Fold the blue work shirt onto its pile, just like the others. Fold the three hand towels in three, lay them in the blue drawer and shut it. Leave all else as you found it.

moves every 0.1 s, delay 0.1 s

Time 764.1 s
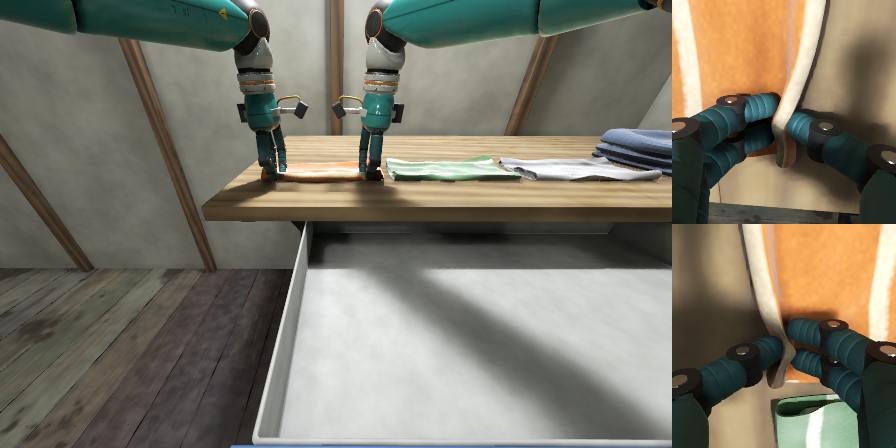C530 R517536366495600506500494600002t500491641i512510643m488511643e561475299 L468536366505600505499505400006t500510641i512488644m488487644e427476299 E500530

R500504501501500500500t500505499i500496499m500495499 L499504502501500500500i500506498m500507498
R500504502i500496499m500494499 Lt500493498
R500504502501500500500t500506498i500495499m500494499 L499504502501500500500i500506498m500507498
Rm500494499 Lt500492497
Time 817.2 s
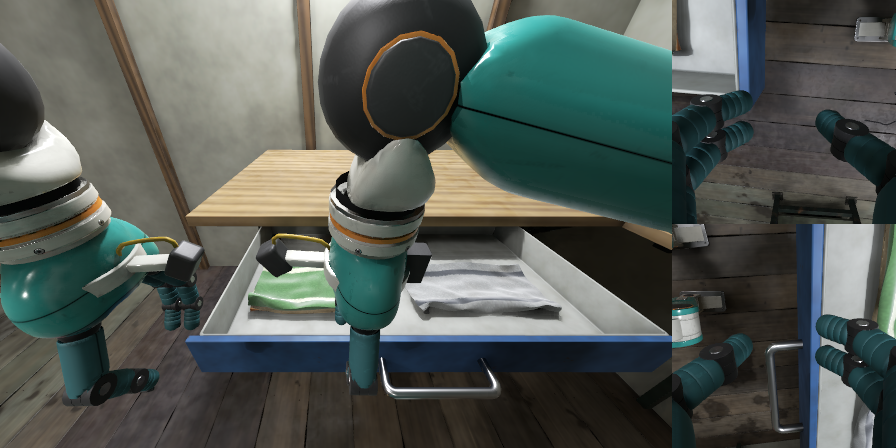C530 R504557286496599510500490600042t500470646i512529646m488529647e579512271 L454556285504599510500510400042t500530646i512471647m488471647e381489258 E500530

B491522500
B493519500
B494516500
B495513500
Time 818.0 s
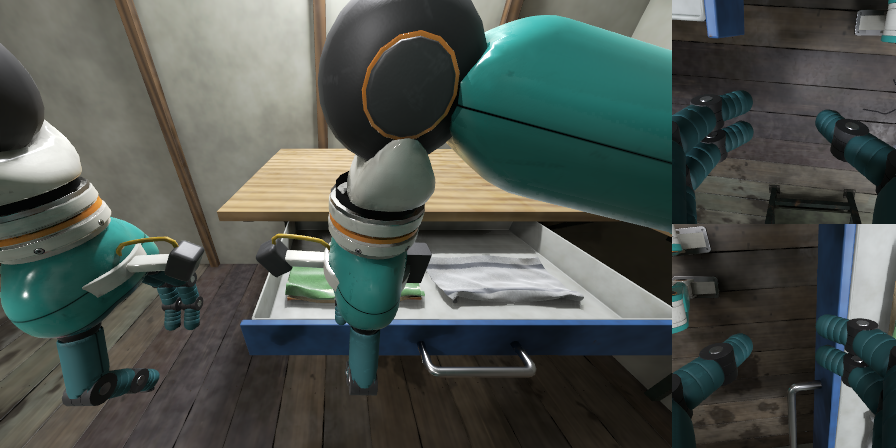C530 R504557286496599510500490600042t500470646i512529646m488529647e580512271 L454556285504599510500510400042t500530646i512471647m488471647e381489258 E500530

hold
R507500498504500501500
R515501495509499502500
R523503493514499503500
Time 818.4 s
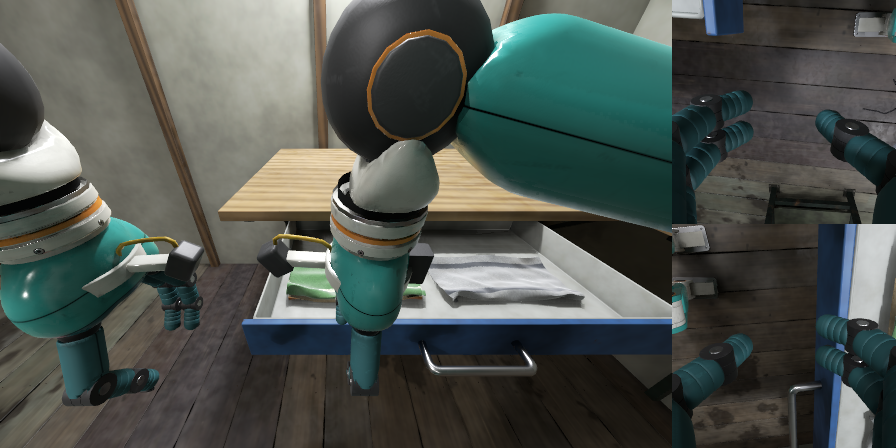C530 R505557286495599512500488599042t500470646i512529646m488529647e581512270 L454556285504599510500510400042t500530646i512471647m488471647e381489258 E500530

R527504492516499504500
R528505491517499504500
R528506490518499503500
R527507490519499502500
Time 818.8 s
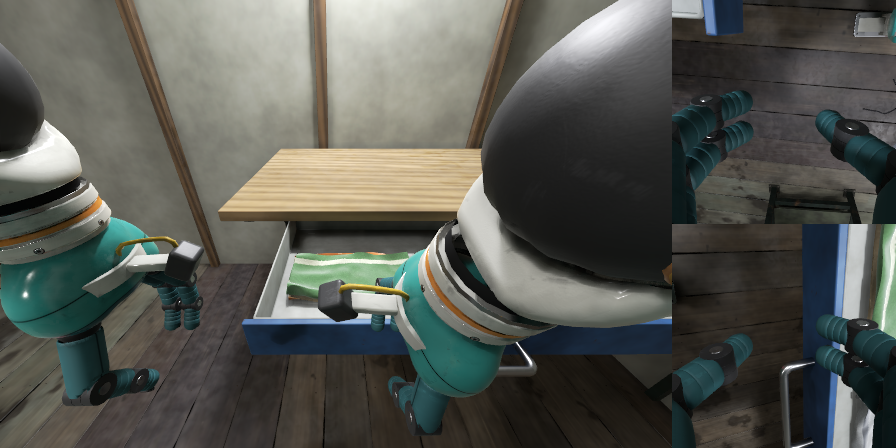C530 R516558283490593535500465594042t500470646i512529646m488529647e596514262 L454556285504599510500510400042t500530646i512471647m488471647e381489258 E500530

R527508490519499501500
R527510491518499501500
R527511492518500502500e529501466
R526512495519500501500e525501466
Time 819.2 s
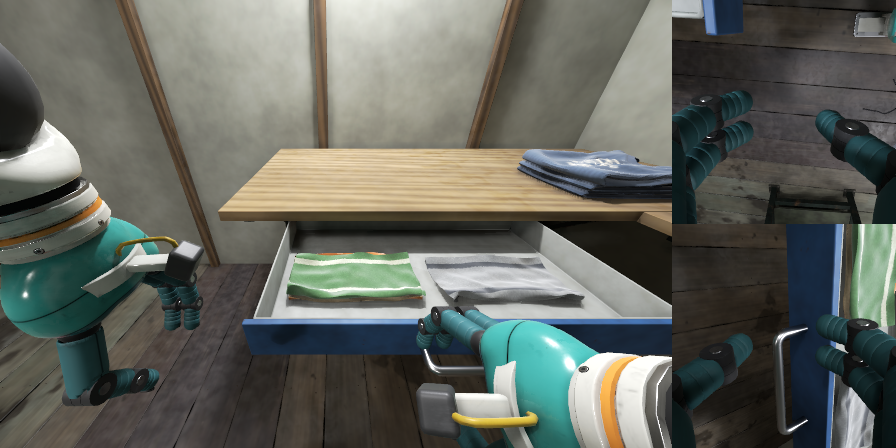C530 R527561279488582556499443582042t500470646i512529646m488529647e610516247 L454556285504599510500510400042t500530646i512471647m488471647e381489258 E500530

R525514497519501500500t500499500i500501500e520503465
R525516498519502499500e515505466
R526519498518503498500m500501500e510507470
R524521500518504497500e504510475
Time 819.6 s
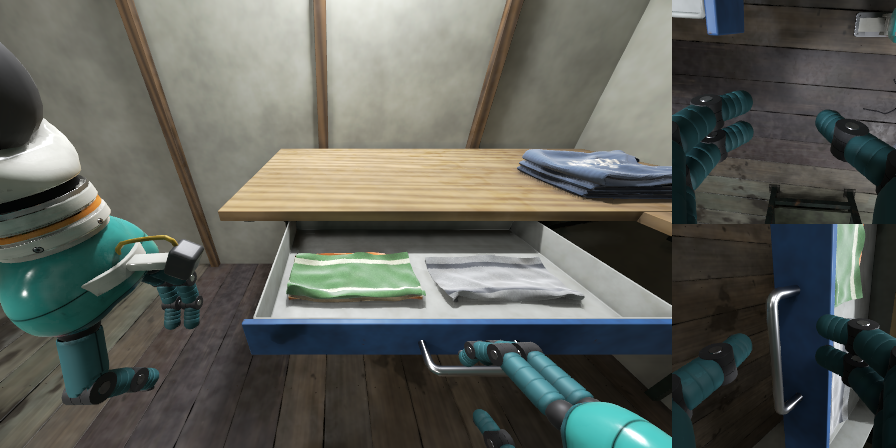C530 R539568278488560579501421561043t500469646i512529646m488529647e619516233 L454556285504599510500510400042t500530646i512471647m488471647e381489258 E500530

R521520506517504497500t500501500i500499500m500499500
R515520519513504498500m500499500
R510519529508504498500i500500501m500499500
R504514529t500504499i500497500m500497500
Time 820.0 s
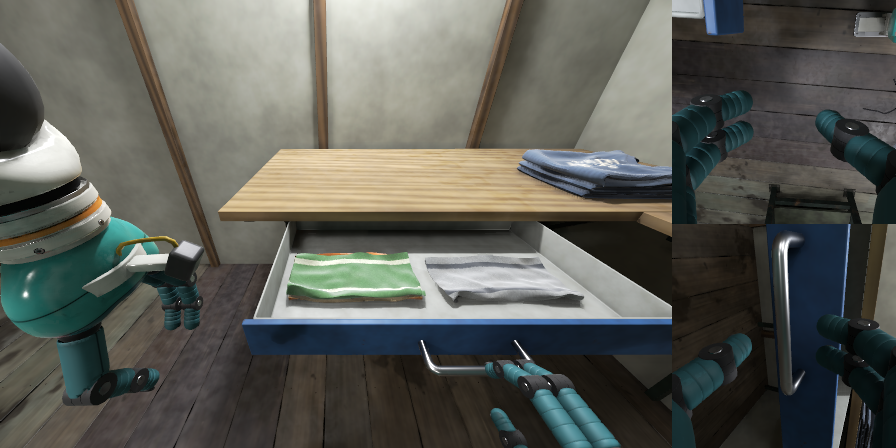C530 R549576281495540591500409540042t500470646i512529646m488529647e619521225 L454556285504599510500510400042t500530646i512471647m488471647e381489258 E500530

R500508522501501500500t500501500i500499500m500499500e493502512
R499504511
hold
hold
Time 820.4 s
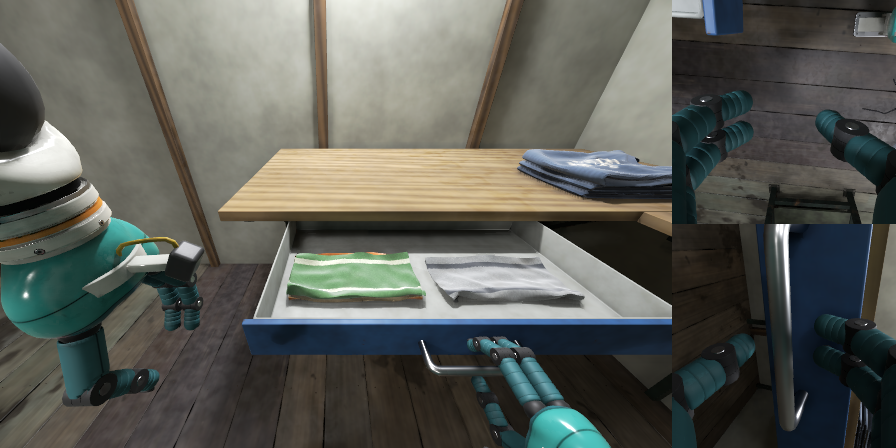C530 R550581291498537593500407537039t500471646i512528647m488528646e616523229 L454556285504599509500510400042t500530646i512471647m488471647e381489258 E500530

hold
hold
R500499497t500505500i500496500m500496500
R500498495t500510500i500491500m500491500
R500498495t500513500i500488500m500488500
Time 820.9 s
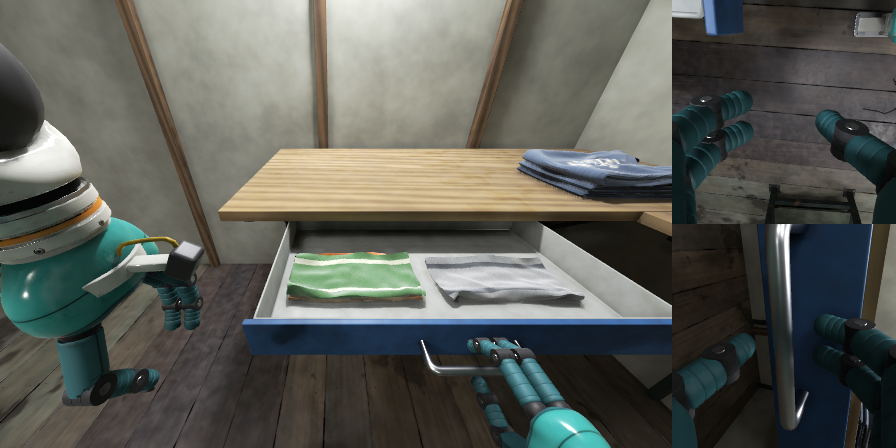C530 R550580290498537593500407537036t500473646i512526647m488526647e616523228 L454556285504599510500510400042t500530646i512471647m488471647e381489258 E500530

R500498496t500503500i500498500m500499500
Rt500507497i500494498m500495498
Rt500503500i500496500m500497500
Rt500505498i500496499m500496499
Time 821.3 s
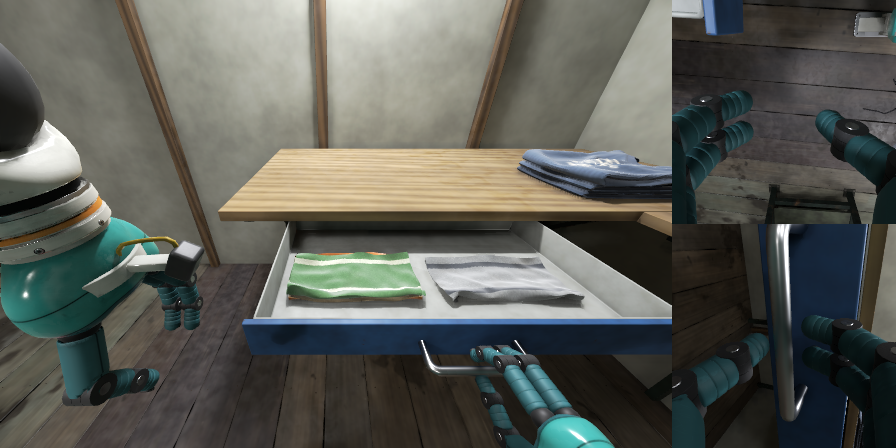C530 R550580289498537593500407537019t500483645i512518646m488519646e617523228 L454556285504599510500510400042t500530646i512471647m488471647e381489258 E500530

Rt500509497i500493498m500493498
Rt500503501i500496501m500496501
Rt500497501i500498501m500498501
Rt500499500i500501500m500501500
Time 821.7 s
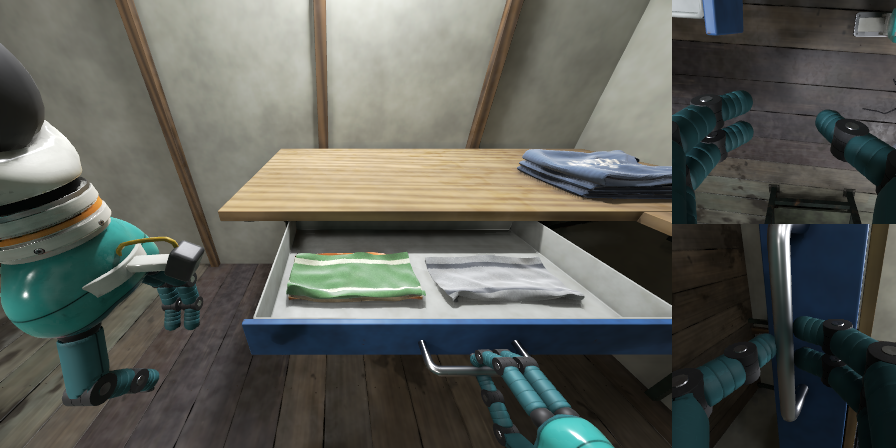C530 R550580289498537593500407537010t500487645i512514646m488514646e617523228 L454556285504599510500510400042t500530646i512471647m488471647e381489258 E500530

Rt500509496i500494497m500494497
Rt500521491i500485494m500486494
Rt500522489i500483493m500484493
Rt500520490m500485494
hold
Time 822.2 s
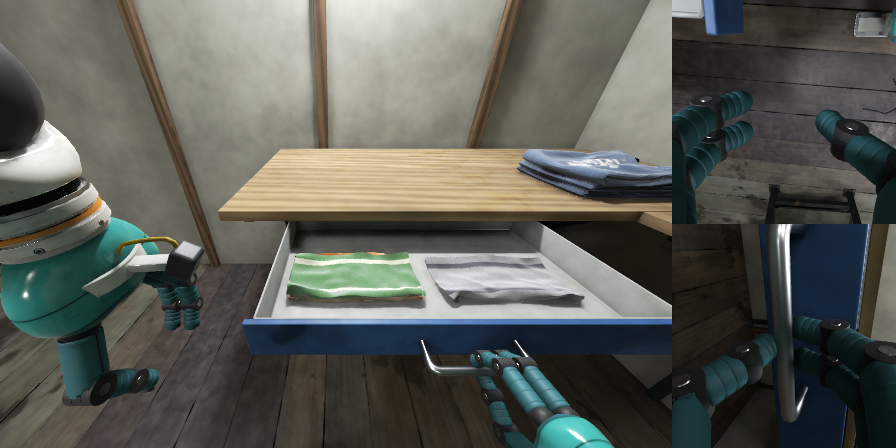C530 R550580289498537593500407537006t500488644i512511645m488511645e617523228 L454556285504599510500510400042t500530646i512471647m488471647e381489258 E500530

Rt500520490
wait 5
R500499499
hold
hold
R500499500
R500499501
R500499504
R500499506
R500499509
R500499511
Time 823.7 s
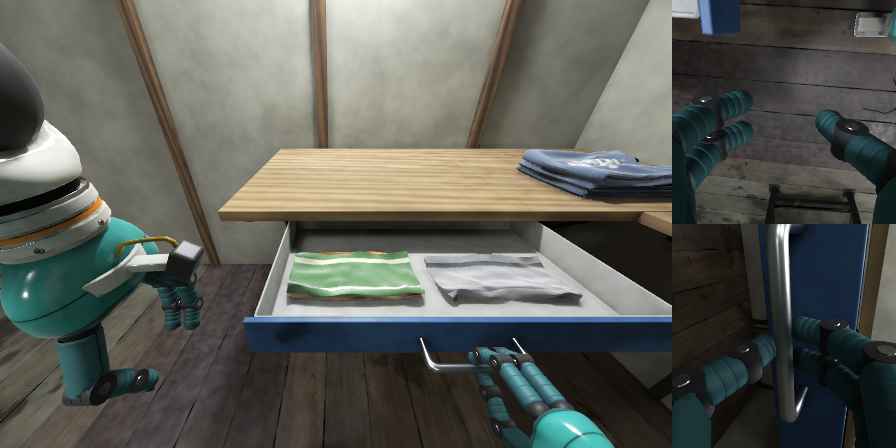C530 R550580290498538593500407538006t500488644i512511645m488511645e617523228 L454556285504599510500510400042t500530646i512471647m488471647e381489258 E500530

R500499513
R500499514
R500499515
R500499516
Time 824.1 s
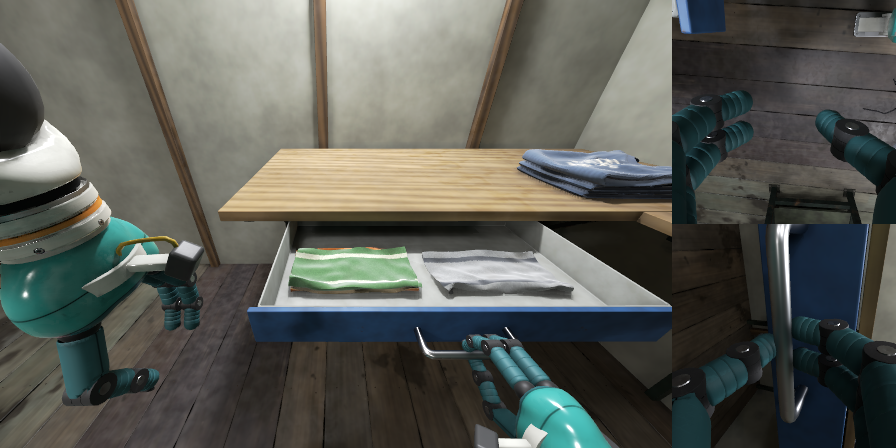C530 R550580295498538593500407538006t500488644i512511645m488511645e616522230 L454556285504599510500510400042t500530646i512471647m488471647e381489258 E500530

R500499516
R500499516
R500499516
R499499516
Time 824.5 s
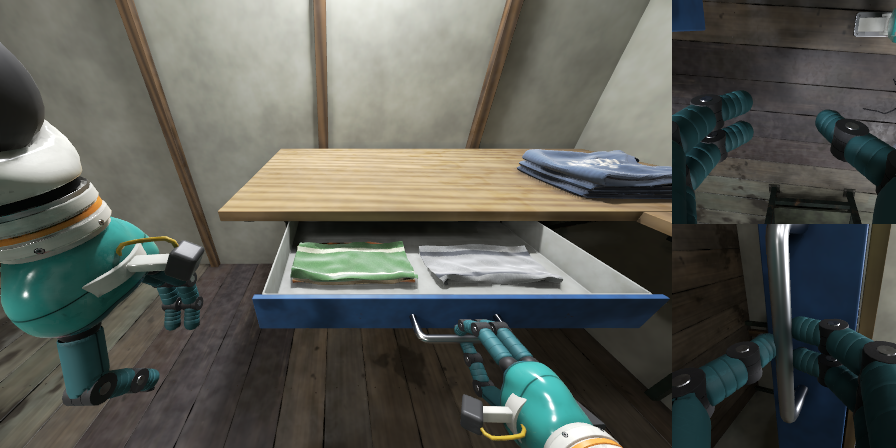C530 R550580301498538593500407538006t500488644i512511645m488511645e615522233 L454556285504599510500510400042t500530646i512471647m488471647e381489258 E500530

R499499515
R500499515
R499499515
R499499516
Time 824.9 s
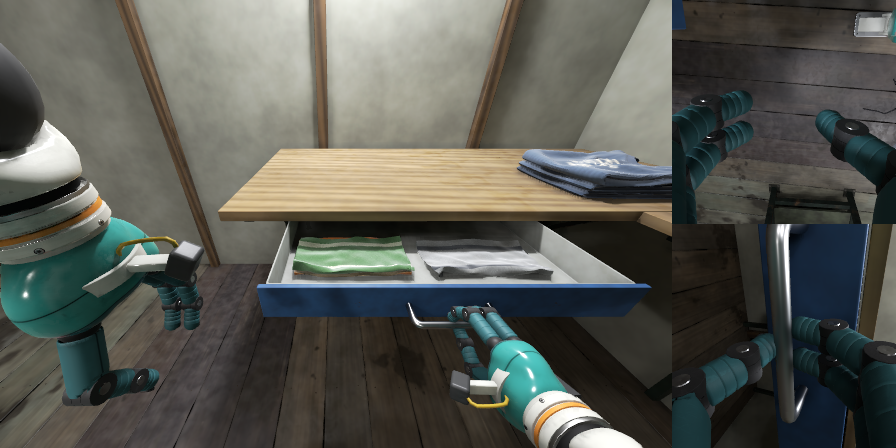C530 R550580307498538593500407538005t500488644i512511645m488511645e614521235 L454556285504599510500510400042t500530646i512471647m488471647e381489258 E500530

R499499516
R499499516
R499499515
R499499515
